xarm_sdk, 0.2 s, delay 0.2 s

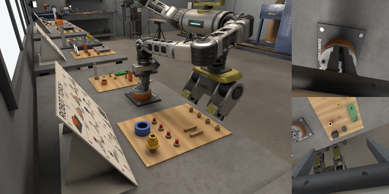R 367 -292 1141, 0 0 -100, -17 -99 0, 110. L 421 38 852, 0 0 -100, 100 -8 0, 8. Base. Camera 814 836 1236, -40 -81 -44, -89 45 -2
right.set_servo_cartesian([367.4, -292.1, 1140.8, 179.8, 0.0, -9.8])
right.set_gripper_position(850)
left.set_servo_cartesian([420.6, 37.7, 852.0, -179.7, 0.1, 85.6])
left.set_gripper_position(62)
base.move(0.0, 0.0, 0.0)

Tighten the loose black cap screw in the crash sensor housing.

right.set_servo_cartesian([367.5, -292.0, 1140.5, 179.8, 0.0, -9.8])
left.set_servo_cartesian([423.0, 38.3, 852.0, -180.0, -0.1, 61.9])
left.set_gripper_position(176)
base.move(-0.1, 0.0, 0.0)
